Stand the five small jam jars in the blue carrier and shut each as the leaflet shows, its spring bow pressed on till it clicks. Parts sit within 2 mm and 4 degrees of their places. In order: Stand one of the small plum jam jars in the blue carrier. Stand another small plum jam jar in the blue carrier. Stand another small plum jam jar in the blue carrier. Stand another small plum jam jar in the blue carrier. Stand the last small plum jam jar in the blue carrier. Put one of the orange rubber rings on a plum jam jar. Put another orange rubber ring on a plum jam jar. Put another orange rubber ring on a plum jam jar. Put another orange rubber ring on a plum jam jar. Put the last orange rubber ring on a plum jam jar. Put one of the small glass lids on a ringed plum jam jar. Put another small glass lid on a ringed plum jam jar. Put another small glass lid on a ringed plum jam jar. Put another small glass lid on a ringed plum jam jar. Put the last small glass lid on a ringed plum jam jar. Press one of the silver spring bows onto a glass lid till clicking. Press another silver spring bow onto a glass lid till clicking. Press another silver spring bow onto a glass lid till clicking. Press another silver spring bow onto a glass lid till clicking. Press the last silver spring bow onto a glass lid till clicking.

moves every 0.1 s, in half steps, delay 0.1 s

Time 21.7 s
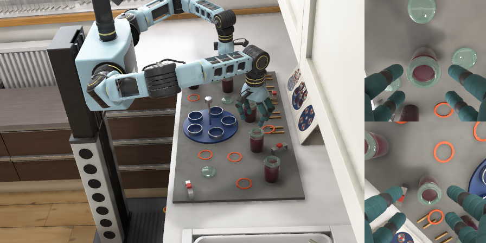C536 R543724545500600500420499560052t519466631i519534631m481534631r481466631e472662516 L527736656500600500490500400053t519535631i519466631m481466631r481534631e479681717

R532546395499456498500
R529544400499458498500
R527540408499460498500
R522534425498466499500
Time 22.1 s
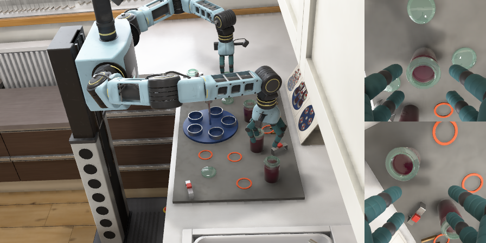C536 R549732527500600500407500538053t519465631i519535631m481534631r481466631e473670514 L527736656501600500490500400053t519535631i519466631m481466631r481535631e479681717

R517526445498476499500
R510514470499486498500
R503504488499494498500
hold
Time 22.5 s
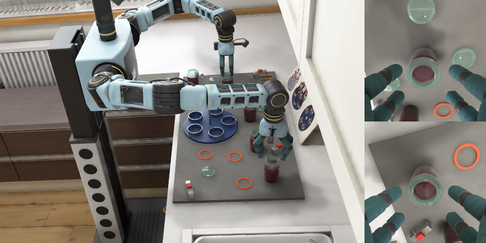C536 R551736519500600500404500527053t519465631i519535631m481535631r481466631e475673515 L527736656500600500490500400053t519535631i519466631m481466631r481535631e479681717

hold
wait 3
L498500501
R495498503 L497500503
hold
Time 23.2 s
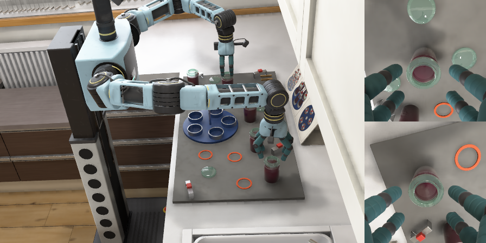C536 R551736519500600500404500527053t519465631i519535631m481535631r481466631e475673515 L527736656500600500490500400053t519535631i519466631m481466631r481535631e479681717

hold
hold
L501520502
L503542503
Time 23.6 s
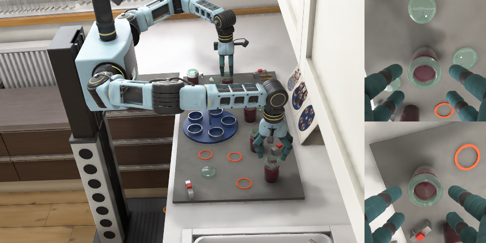C536 R551736519500600500404500527053t519465631i519535631m481535631r481466631e474673515 L527736657501600500490500400053t519535631i519466631m481466631r481535631e479681717

R498498501 L501560502
L500562500
L498550499
L496534499
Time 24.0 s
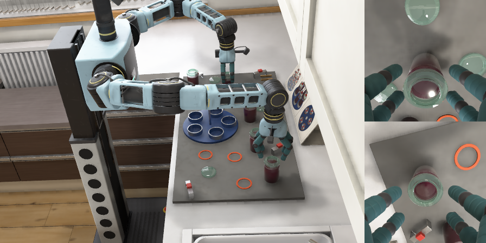C536 R551736519500600500404500527053t519465631i519535631m481535631r481466631e475673515 L528746657500600500490500400053t519535631i519466631m481466631r481535631e480685717

L496516501
L496506501
hold
Lt500495500i500505500m500505500r500495500
hold
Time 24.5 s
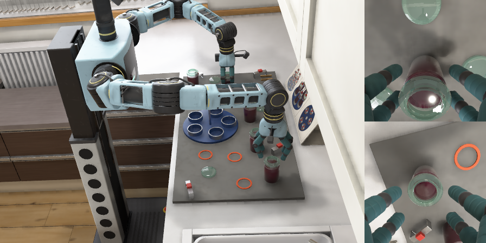C536 R551736519500600500404500527053t519465631i519535631m481535631r481466631e475673515 L527749657500600500490500400053t519535631i519466631m481466631r481535631e480686717

Lt500495500i500505500m500505500r500495500
Lt500495500i500505500m500505500r500495500
Lt500495500i500505500m500505500r500495500
Lt500495500i500505500m500505500r500495500
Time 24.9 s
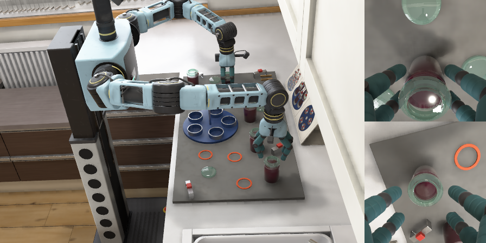C536 R551736519500600500404500527053t519465631i519535631m481535631r481466631e475673515 L527749657500600500490500400042t519529631i519471631m481471631r481530631e480686717

Lt500495500i500505500m500501500r500494500
Lt500495500i500505500m500499500r500499500
Lt500499500i500501500m500501500r500498499
Lt500496499i500507498m500509498r500491498
Lt500493497i500512496m500515496r500486496
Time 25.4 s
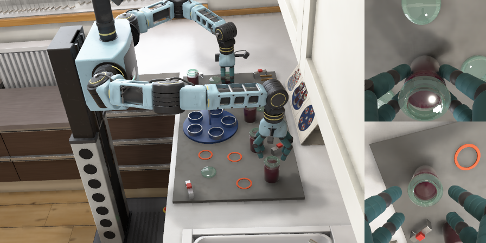C536 R551736519500600500404500527053t519465631i519535631m481535631r481466631e475673515 L527749657500600500490500400032t519524631i519476631m481473631r481526631e480686717

Lt500493498
L498496501m500513497
L498482499
L496466493500496500500r500486496
L485458465500486500500i500511497m500513497
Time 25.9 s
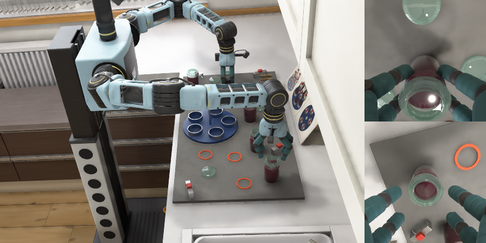C536 R551736520500600500404500527053t519465631i519535631m481535631r481466631e475673515 L528748657500600500490500400029t519522631i519477630m481474631r481525631e480686717

L473460433500476500500t500494498m500514496e526480464
L461468405500466500500t500493498i500512497m500516496r500484495e537482446
L455476389500462500500i500513496m500518495r500481494e540482436
L453482384500460500500r500482495
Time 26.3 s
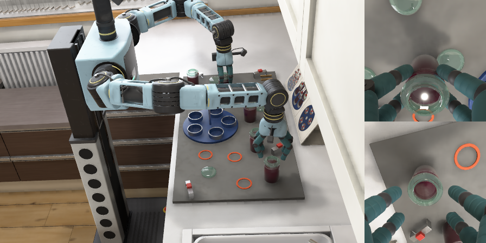C536 R551736520500600500404500527053t519465631i519535631m481535631r481466631e475673515 L522742642500600501509501400025t519520630i519479630m481474631r481526631e485682709

L453486384500460500500t499494498m500517495
L454488388498462501500
L457490397498464499500
L465494416498472499500
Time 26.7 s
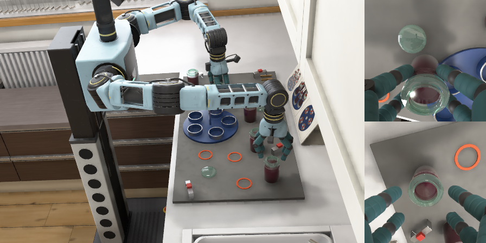C536 R551736519500600500404500527053t519465631i519535631m481535631r481466631e474673515 L515740622500600501532501405025t519520630i519479630m481474631r481526631e492681695

L473494437498478499500
L483496464
hold
hold
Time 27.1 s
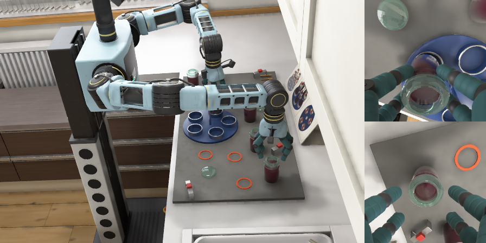C536 R551736519500600500404500527053t519465631i519535631m481535631r481466631e474673515 L511739613500600501541500409025t519520630i519479630m481474631r481526631e494680688

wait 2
L498498501
hold
R494510498 L498500499
R493530494 L499502496500498500500
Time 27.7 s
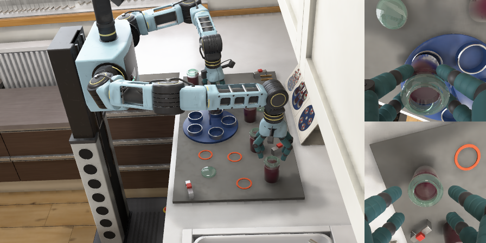C536 R551736519500600500404500527053t519465631i519535631m481535631r481466631e474673515 L511739613500600500541500409025t519520630i519479630m481474631r481526631e494681688

R492552492 L500510494
R495562495e507520504 L499520496
R497558497e509520506 L498526499
R498540501 L499528504
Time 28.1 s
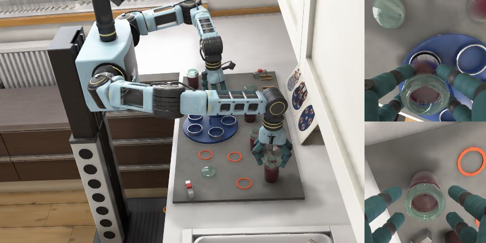C536 R551744518500600500404500527053t519465631i519535631m481535631r481465631e475676514 L511741612500600500542500409025t519520630i519479630m481474631r481526631e494681687

R495524503 L497522503
hold
hold
hold
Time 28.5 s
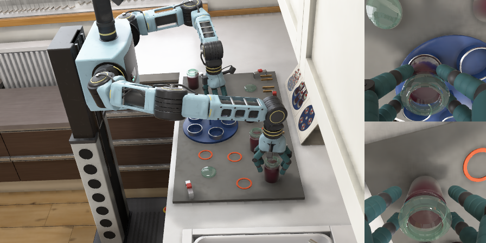C536 R551750518500600500404500527053t519465631i519535631m481535631r481465631e475678514 L512745612500600500542500409025t519520630i519479630m481474631r481526631e494683687

Rt500505500i500495500m500495500r500505500
hold
Rt500505500i500495500m500495500r500505500
Rt500505500i500495500m500495500r500505500
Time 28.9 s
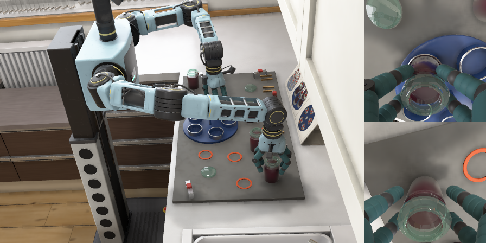C536 R551750518500600500404500527046t519469631i519531631m481531631r481469631e475678514 L512745612500600500542500409025t519520630i519479630m481474631r481526631e494683687

Rt500505500i500495500m500495500r500505500
Rt500505500i500495500m500495500r500505500
Rt500499500i500495500m500495500r500505500
R497498503i500499500m500498500r500502500
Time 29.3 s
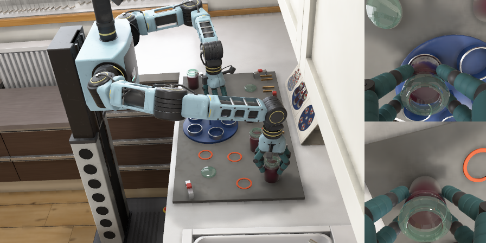C536 R551750518500600500404500527036t519474631i519526631m481526631r481474631e475678514 L512745612500600500542500409025t519520630i519479630m481474631r481526631e494683687

Rt500504499i500494498m500494498r500506498 L498502501t500497500i500506499m500509498r500491498
Rt500509498i500489497m500489497r500512497 Lt500499500i500499500m500499500r500499500
Rt500509498i500488497m500488497r500512497 Lt500502500i500498500m500498500r500502500
Lt500504500i500496500m500496500r500504500
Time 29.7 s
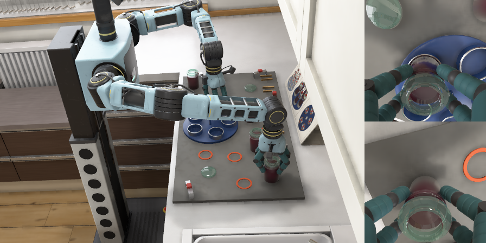C536 R551750518500600500404500527034t519475630i519525631m481524631r481476631e475678514 L512745612500600500542500409027t519521630i519477630m481472631r481527631e494683687

Lt500511500i500491500m500492500r500509500
Lt499512501i500489501
Lt499508501i500492501m500498500r500503500
Li500497501
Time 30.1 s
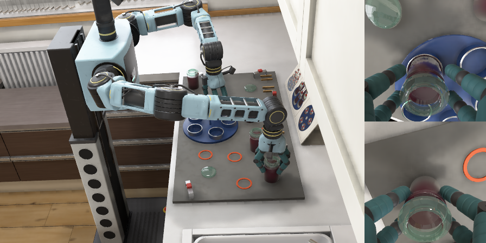C536 R551750518500600500404500527033t519475630i519525631m481524631r481476631e475678514 L511746612500600500542500409047t519532631i519469631m481466631r481534631e494683686

L499484504
L499458504
R496490501 L496426507500502500500
R491474502500498500500 L492400512500506500500
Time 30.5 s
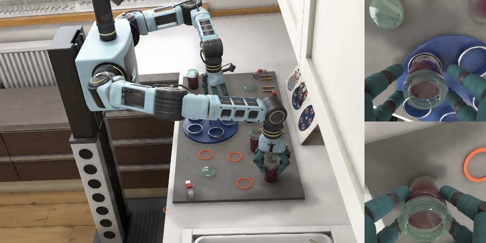C536 R551750518500600500404500527033t519475630i519525631m481524631r481476631e475678514 L512742612500600500542500409050t518533631i519467632m481467631r481534631e494682687

R473464509500490500500 L484404537500512500500
R441462526500480500500 L471428571500516500500
R415468546500470500500i500488497m500489497r500512497 L460464601500518500500t500502500i500498500m500498500r500502500
R403474567500464500500t500508498i500486496m500487496r500514496 L454494618501518502500
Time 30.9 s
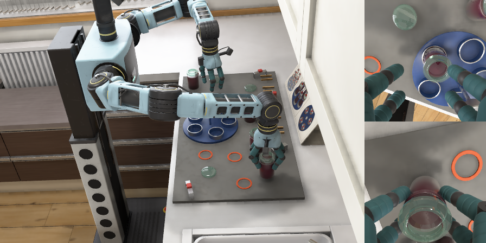C536 R545745520500600500402500519033t519475630i519525631m481524631r481476631e471674511 L509727620501600500535499406050t518534631i519467632m481467631r481534631e492676693

R403480584502460501500t500509498i500484496m500486496r500515496 L453516622501520502500t500501500
R410486596501458502500t500510498i500484495m500485495r500516495 L455528620501520502500
R418488604501458502500 L455534620502520501500
R425490608501458502500i500484495e497482503 L455534620502520501500
